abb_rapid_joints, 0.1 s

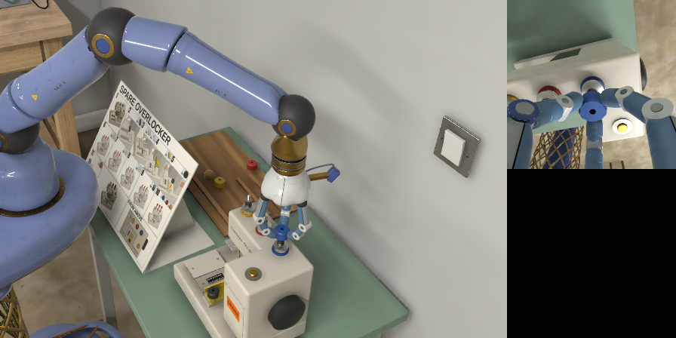R joints 56 41 -6 70 5 69 84, 343 -487 266, 0 0 -100, -83 -55 -1, 23, tips 0 -18 146, 19 8 146, -15 13 146. Torso joints 572. Base. Camera -288 -1024 1037, 57 56 -61, 72 -69 4
MoveAbsJ [56.2,41.4,-6.4,70.2,4.9,68.8,83.8], vmax, fine, tool0;
g_MoveTo 22.9;
Set_thumb [0.0,-18.4,145.7];
Set_index [19.0,7.7,145.7];
Set_middle [-14.9,12.5,145.8];
Set_torso [572.4];
Set_base [0.0,0.0,0.0];

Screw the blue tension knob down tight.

MoveAbsJ [52.8,41.6,-12.0,70.6,8.4,68.6,107.2], vmax, fine, tool0;
g_MoveTo 6.8;
Set_thumb [0.0,-5.4,138.7];
Set_index [-4.0,3.7,134.7];
Set_middle [0.2,-3.5,134.8];
